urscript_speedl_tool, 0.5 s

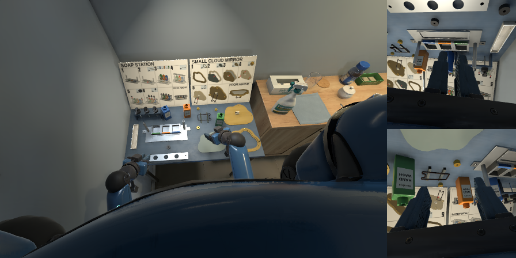R 101 769 373, -33 76 55, -86 0 -52, 66. L -230 724 220, 12 77 62, -98 -1 20, 16. Base. Camera 902, 0 89 46, 100 0 0

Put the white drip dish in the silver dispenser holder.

speedl(in_tool([-0.001, 0.000, 0.002, 0.00, 0.00, 0.00]), a=5) # right
rq_move(76) # right
speedl(in_tool([0.000, 0.000, 0.000, 0.00, 0.00, 0.00]), a=5) # left
rq_move(212) # left
set_base([0.130, 0.019, -0.321])
